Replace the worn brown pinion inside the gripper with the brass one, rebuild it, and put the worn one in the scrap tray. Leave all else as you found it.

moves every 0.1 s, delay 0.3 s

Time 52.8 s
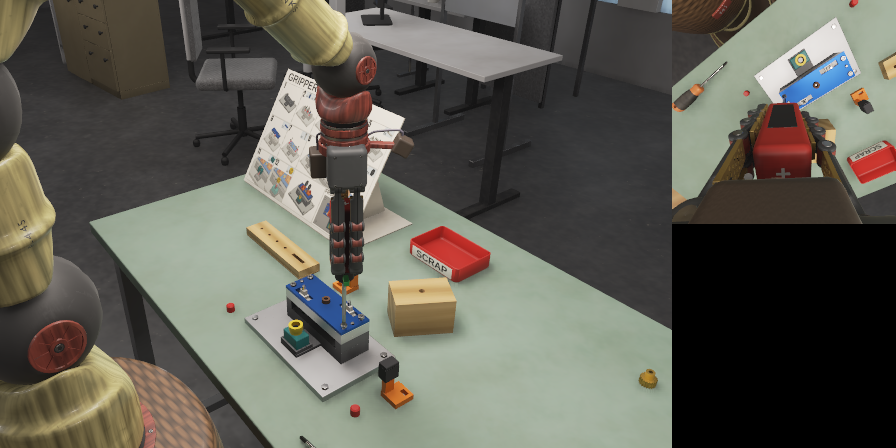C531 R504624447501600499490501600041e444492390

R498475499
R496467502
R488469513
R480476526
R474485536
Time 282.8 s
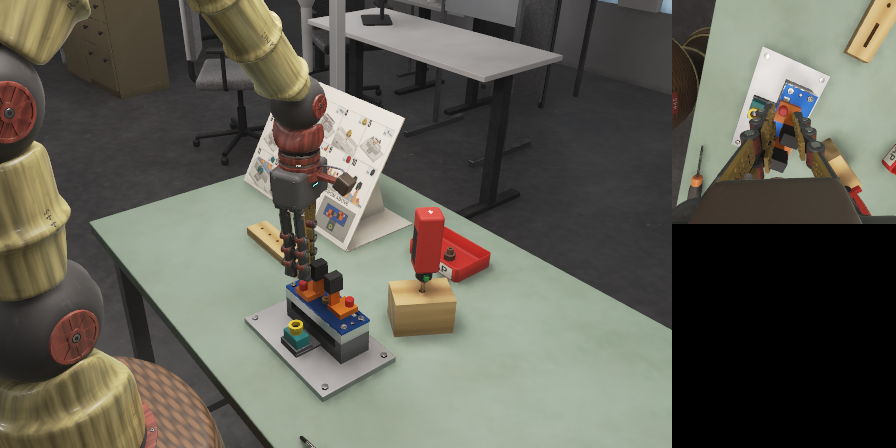C531 R487642469500600500547500588024e447500406

R485448491499500500540
R485454491499500501540
R489471494499500501540
R493489496500500501540
R497499498500500501540
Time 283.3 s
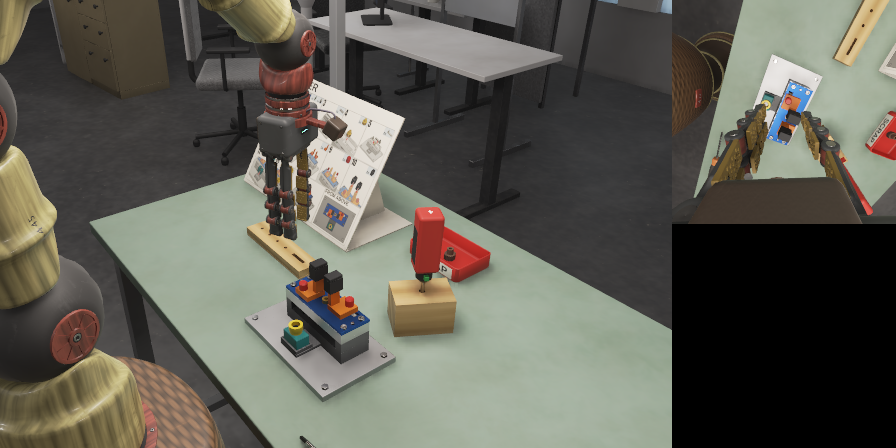C531 R483619467501600501548499588052e437493392

R499499499500500500540
R500498498500500500538
hold
hold
hold
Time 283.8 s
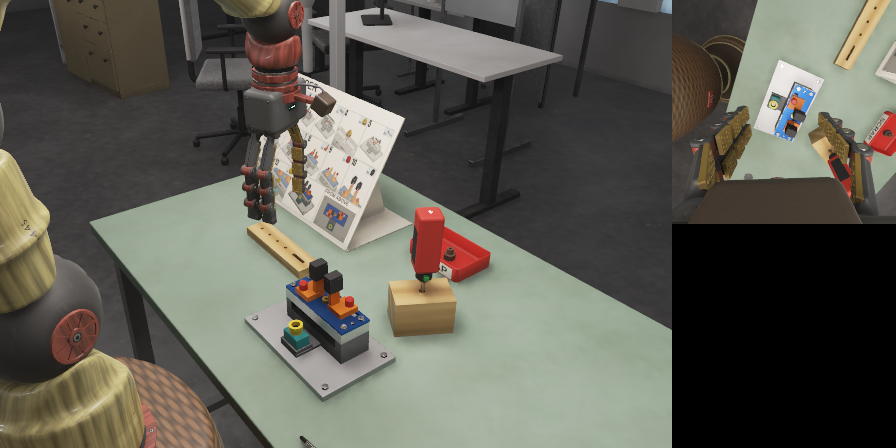C531 R479612466500600500547500588096e434491387

R500499499
hold
hold
hold
hold
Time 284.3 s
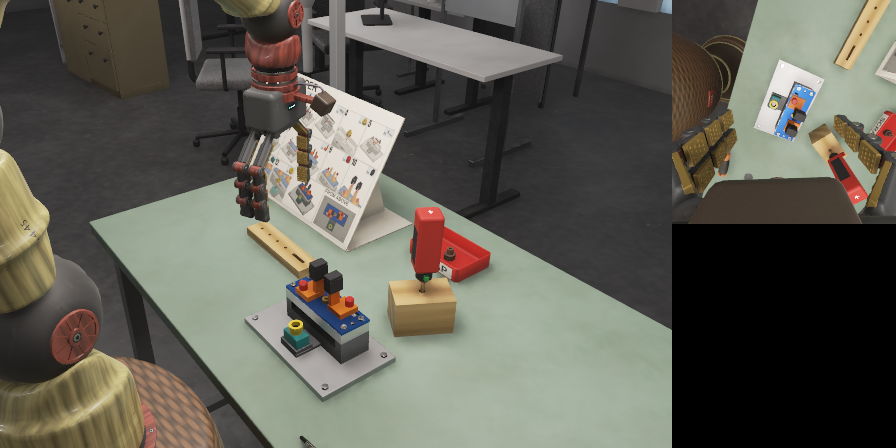C531 R479612466500600500547500588126e434491387

hold
hold
hold
hold
hold
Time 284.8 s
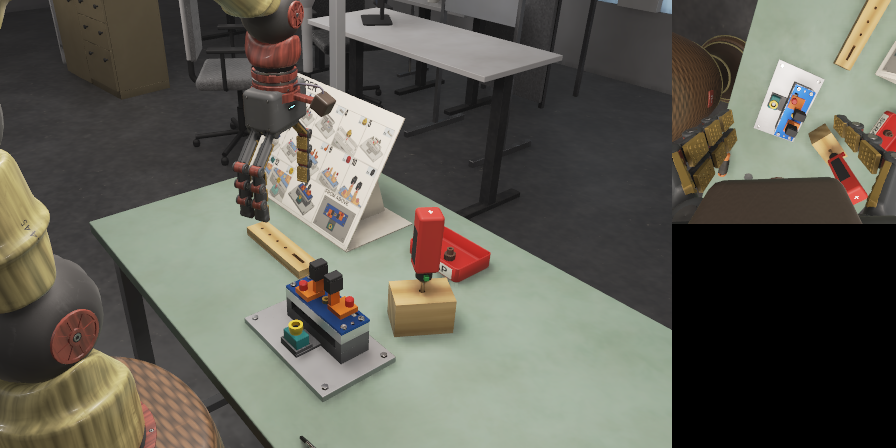C531 R479612466500600500547500588126e434491387

hold
hold
hold
hold
hold
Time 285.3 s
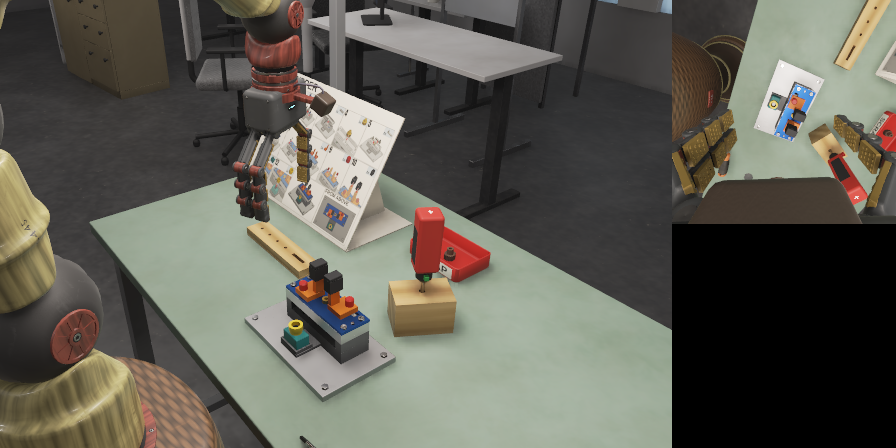C531 R479612466500600500547500588126e434491387

done
